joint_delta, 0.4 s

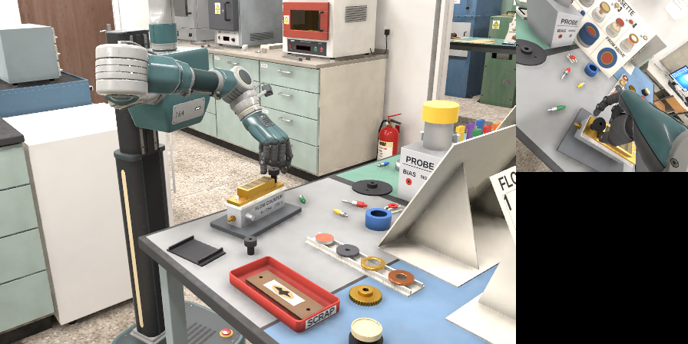R joints 110 42 -109 133 -120 81 -79, 450 -66 112, 0 0 -100, 100 -10 0, 11, tips 0 29 125, 30 66 125, 6 44 70, -9 41 62, -22 40 56. Torso joints 656. Base. Camera 1084 -1032 524, -54 77 -34, 82 57 -2

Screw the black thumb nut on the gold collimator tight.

R500500500500499500500489t508513499i496487498m500500500r500500500l500500500 B500500500
